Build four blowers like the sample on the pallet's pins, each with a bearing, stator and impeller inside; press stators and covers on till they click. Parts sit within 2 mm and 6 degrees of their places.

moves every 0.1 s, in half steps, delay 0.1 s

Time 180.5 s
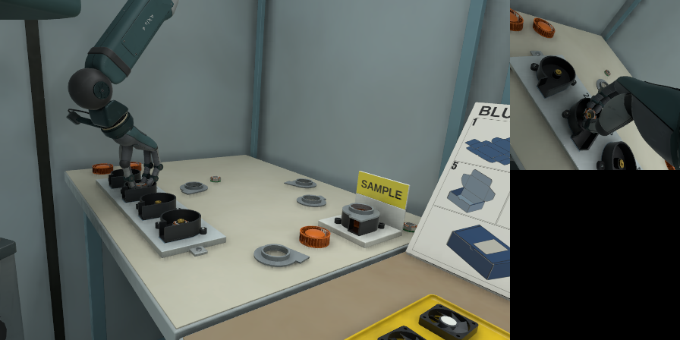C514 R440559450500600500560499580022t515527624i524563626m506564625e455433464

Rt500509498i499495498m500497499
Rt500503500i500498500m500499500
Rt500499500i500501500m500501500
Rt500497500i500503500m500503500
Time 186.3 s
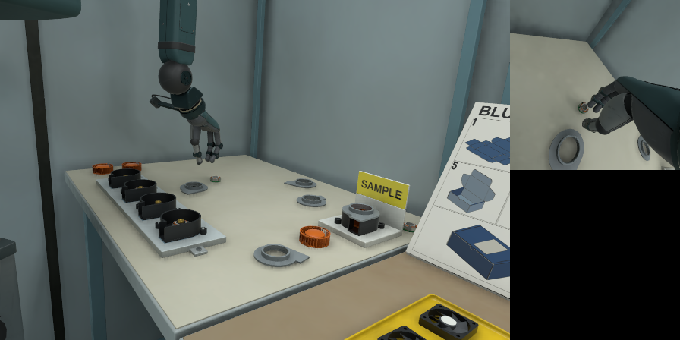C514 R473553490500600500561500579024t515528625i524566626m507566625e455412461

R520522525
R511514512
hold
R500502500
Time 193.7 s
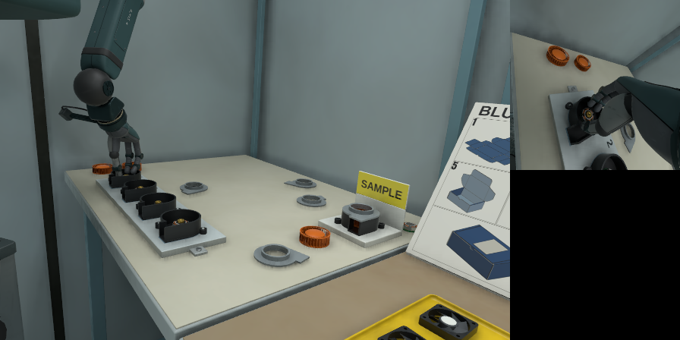C514 R424559472500600500529500596031t515522625i525568626m506568624e429425476

R500494503m500507502
R501492502
R501492502
hold
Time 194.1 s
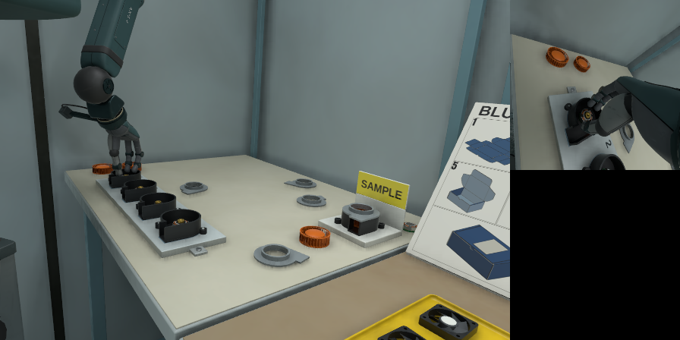C514 R424558472500600500529500596033t515522625i525568626m506572626e429424476

hold
R501498502m500501500
hold
R500500500m500500499
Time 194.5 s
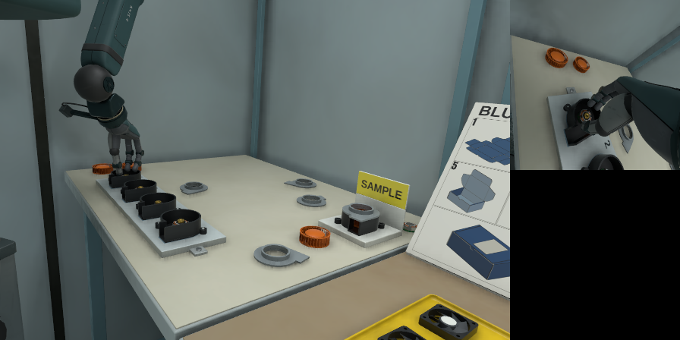C514 R424557472500600500529500596033t515522625i525568626m506573626e429423476

Rm500499499
Rt501508499i499493499m500494499
Rm500488500
Rt500507499
Rt500504500i500498500m500495500
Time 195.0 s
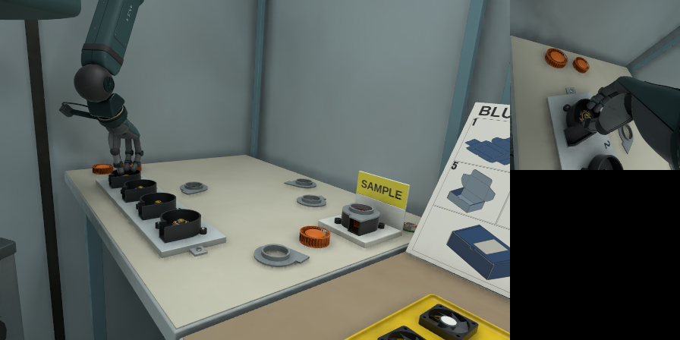C514 R424557473500600500529500596020t515529624i524562625m506565625e429423476

Rt500503500m500498500
Rt500501500i500499500m500498500
Rt501511497i499493498m500493498
Rt500505499i500497499m500498499
Rt499499501i500502501m500502501
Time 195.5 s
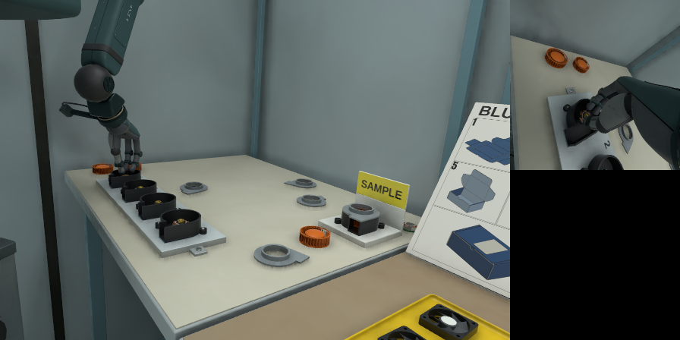C514 R424557472500600500529500596010t516534624i523559625m506559625e429423476

R500504500
R500508500m500502501
R500514500
R500516500
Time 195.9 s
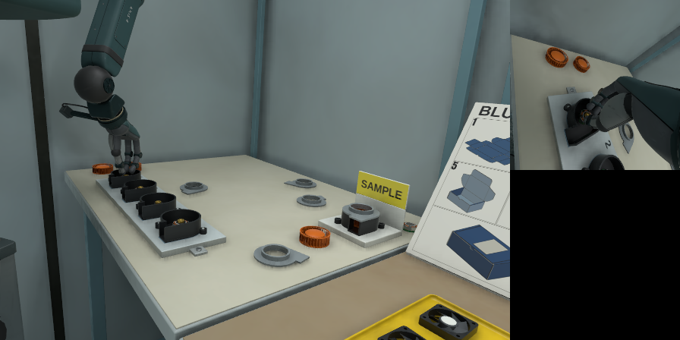C514 R424558472500600500529500596012t515534625i523560626m506560626e429424476

R500514500
R499512498
R499512498
Ri500500499m500503501
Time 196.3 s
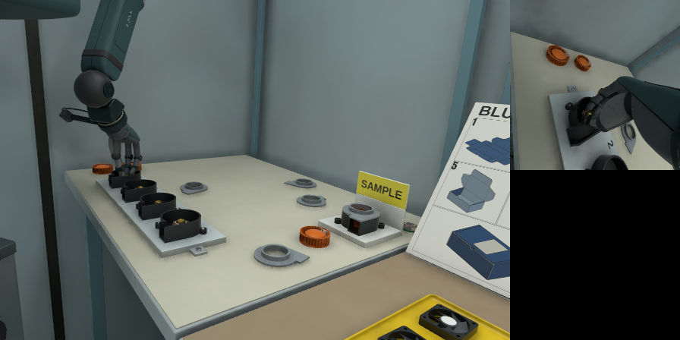C514 R424560472500600501529499596011t515534625i523561626m506558624e429426476

Rt500499500
R500512500m501504502
R500508500t501493500i501505500m501509502
R498494501t500492500m500511503
R495478506498498501500t500491500m500512503
R477460529500490500500t500497500i500501500m500510502
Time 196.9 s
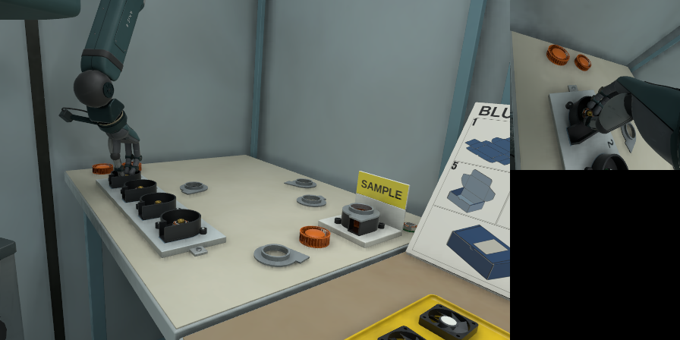C514 R424560472500600500529500596019t515530624i524564625m507562625e429426476

R457454550500482500500t500501500m500500499
R441470569500476500500m500496499
R431490579500474500500
R427500584498476501500
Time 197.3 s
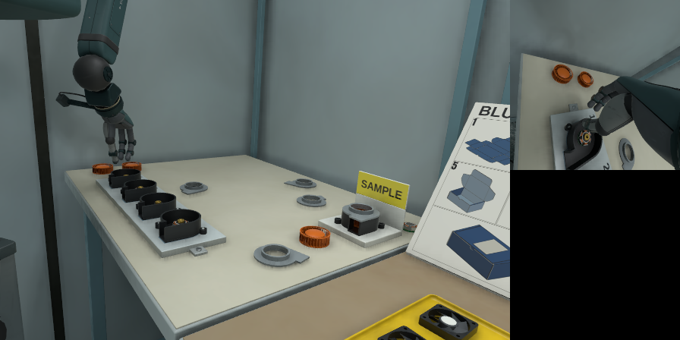C514 R416552482500600500517500598025t515528624i524566625m507568626e419415477

R428502581498478501500
R435510571501482502500
R446520558501486502500
R462522540501490502500
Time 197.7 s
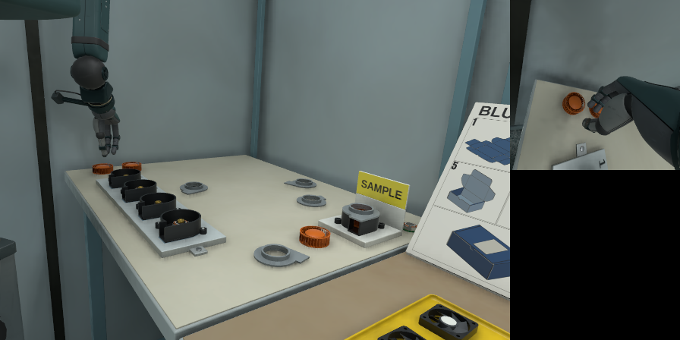C514 R402553499500600500501500600023t515528624i524566625m507566626e405412478

R477516524
R490508510
R497502502500498500500
hold
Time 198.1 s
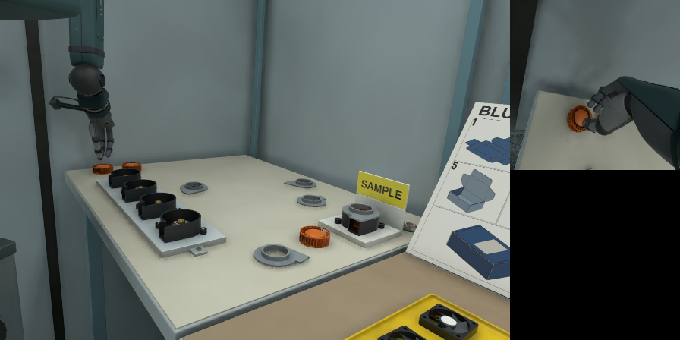C514 R396557505500600500497500600023t515528624i524566625m507566626e401416479

hold
hold
R500500500t500487500i500513500m500512499
Rt500477500i500523500m500522499
Rm500520500
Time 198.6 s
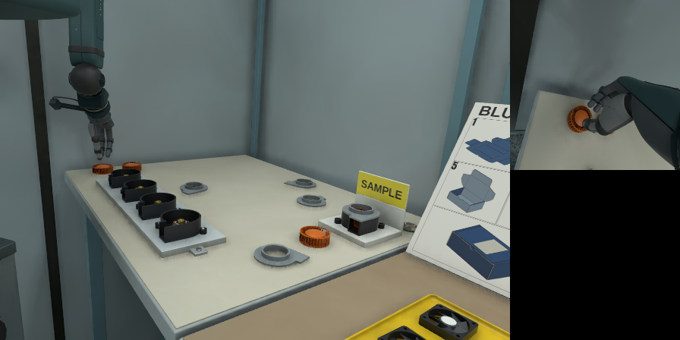C514 R396557505500600500496500600029t515525624i524569625m507569625e401416479

Rm500511500
hold
hold
hold
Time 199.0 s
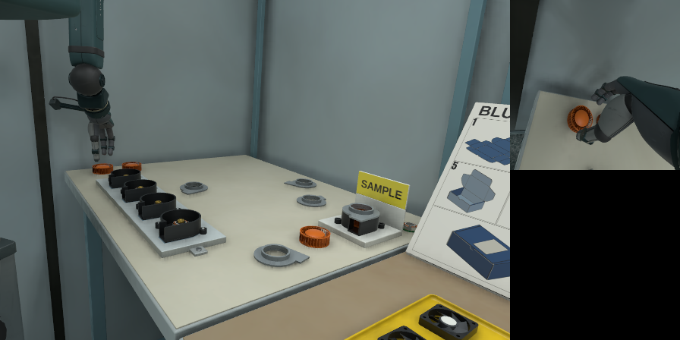C514 R396557505500600500496500600068t515505624i524588625m507589625e401416479

hold
R500504500
R500512500
R500522500
R500532500
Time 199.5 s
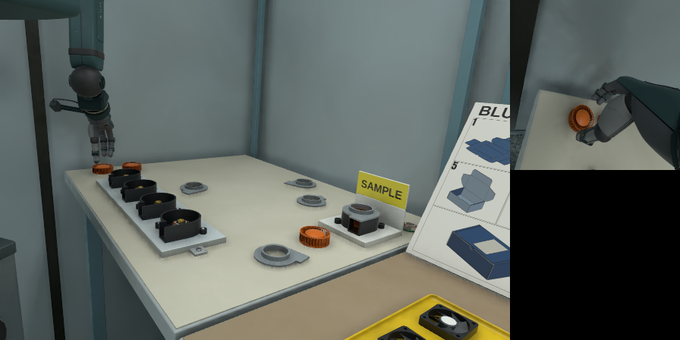C514 R396558506500600500496500600069t515505624i524588625m507589625e401417479

R500532500
R500522500
R500510500
R500504500
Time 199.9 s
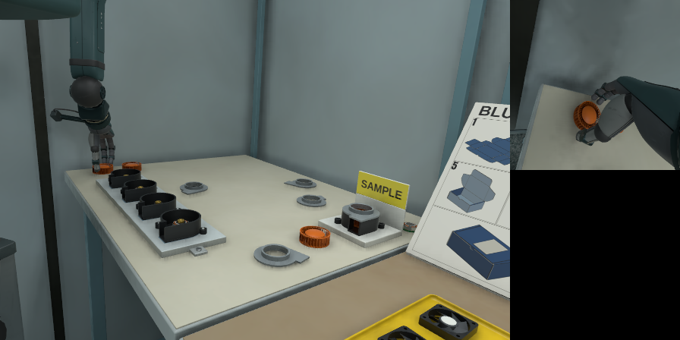C514 R396564506500600500496500600069t515505624i524588625m507589625e401423480

hold
hold
Rt500507500i500494500m500495500
hold
Rt500506500i500494500m500495500
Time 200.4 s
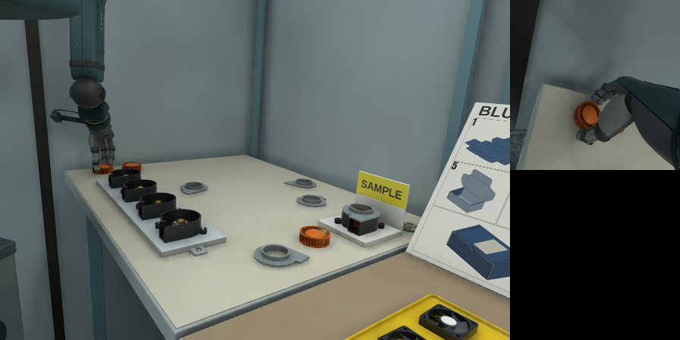C514 R396564506500600500496500600062t515508624i524585625m507586625e401424480

Rt500505500i500495500m500495500
Rt500504500i500495500m500495500
Rt500504500i500495500m500495500
Rt500499500i499500500m500495500
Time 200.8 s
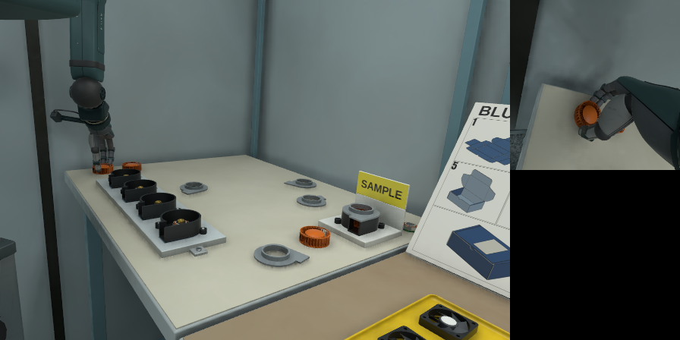C514 R396564506500600500496500600052t515513624i524579625m507580625e401424480

Rt500502500i499499500m500499500
Rt500507500i499498500m500499500
Rt501512499i500495500m500497499
hold
Rt501511499i500494500m500494499
Ri499493499
R500498500
R502486499
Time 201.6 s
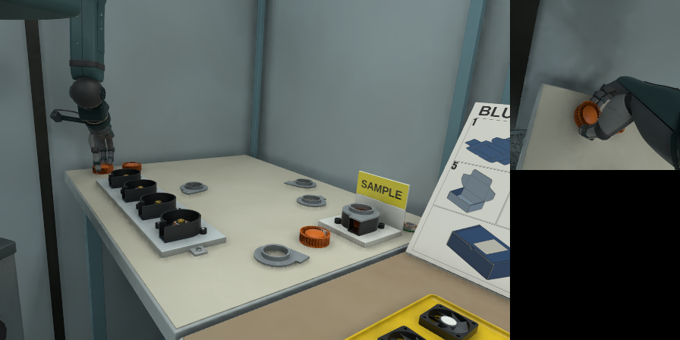C514 R396564506500600500496500600049t515515624i524578626m507579625e401424480

R502472496
R507454490500502500500
R518440480500506500500
R537450459500510500500
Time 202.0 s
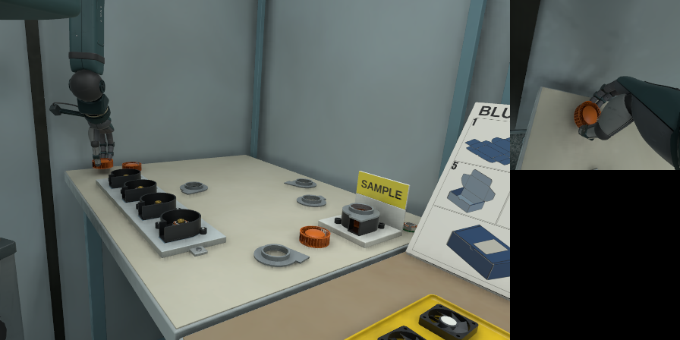C514 R396558505500600500496500600049t515514624i524578625m507578625e401418479

R552468438500514500500
R562482429500518500500
R565492426500520500500
R564498425500522500500
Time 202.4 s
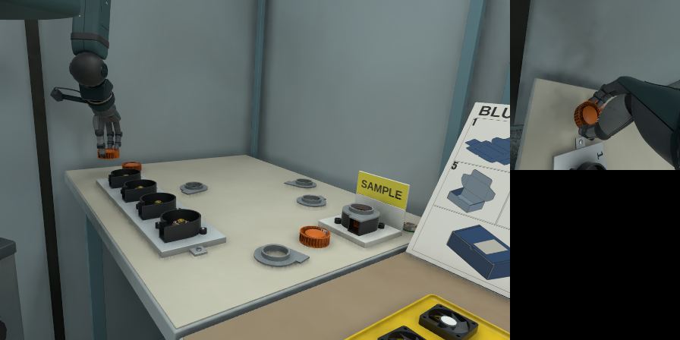C514 R406550493500600500507500600049t515514624i524578625m507578625e409411477

R561502427500522500500
R556510438499520498500
R547516449499518498500
R532516465500514500500
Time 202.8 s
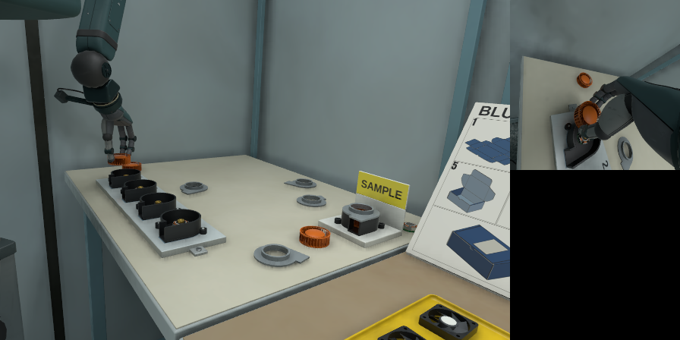C514 R419551478500600501523499597049t515514624i524578625m507578625e423415476

R519512479500508500500
R510506490
hold
R502500499
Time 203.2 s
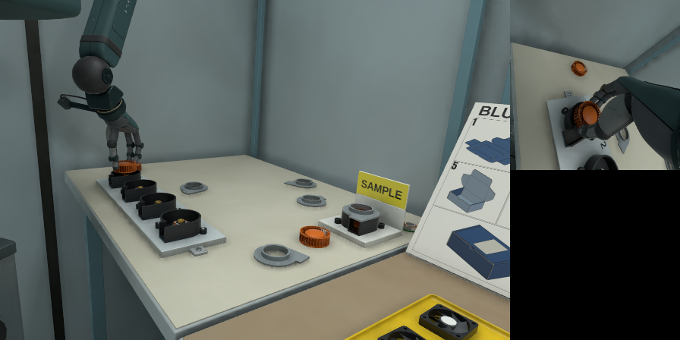C514 R423553472500600501529499596049t515514624i524578625m507578625e428419476

hold
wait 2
R503508500
R504514502
R501516502
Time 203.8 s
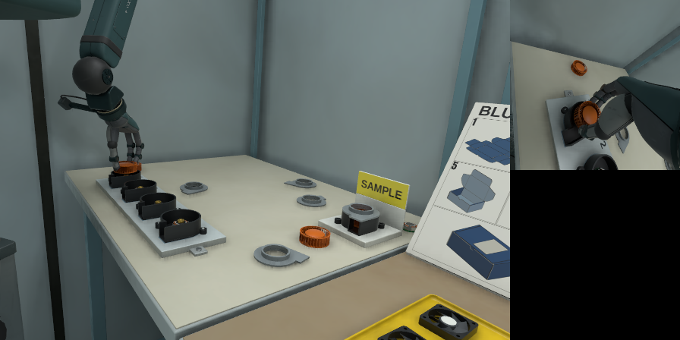C514 R424554472500600501529499596049t515514624i524578625m507578625e429420476

R500514500500500500500
hold
hold
hold
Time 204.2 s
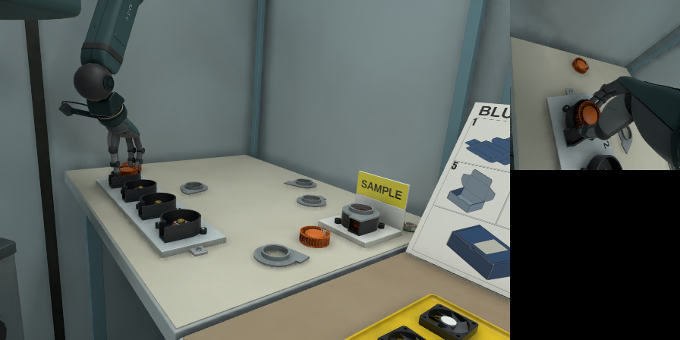C514 R424557473500600500529499596049t515514624i524578625m507578625e429423476

Rt500506500i500497500m500498500
Rt500501500i500499500m500499500
Rt500498500i500502500m500502500
Rt500496500i500504500m500504500
hold
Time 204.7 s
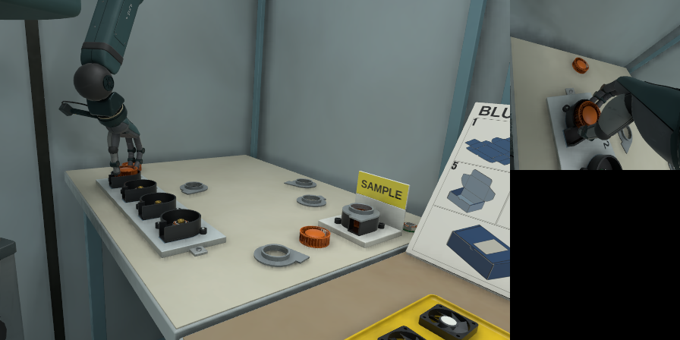C514 R424557472500600500529499596052t515512625i524579625m507579626e429423476

Rt500498500i500503500
hold
Rt500501500
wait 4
R501484502t500494500i500506500m500506500
